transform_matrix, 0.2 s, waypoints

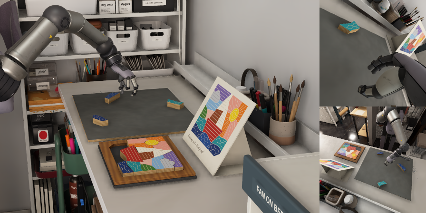R 559 -17 80, 0 0 -100, 53 -85 0, 38, tips 12 14 105, 20 65 106, 5 65 105, -8 34 55. Base. Camera -155 -1810 675, 41 86 -32, 90 -43 0
matrix: 0.850 0.527 0.003 0.559 0.527 -0.850 0.000 -0.017 0.003 0.001 -1.000 0.080; gripper: 0.038; thumb: 0.012 0.014 0.105; index: 0.020 0.065 0.106; middle: 0.005 0.065 0.105; ring: -0.008 0.034 0.055
base: 0.000 0.000 0.000

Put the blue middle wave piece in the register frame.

matrix: 0.850 0.526 0.004 0.558 0.526 -0.850 0.000 -0.017 0.003 0.002 -1.000 0.081
base: -0.002 0.024 0.099
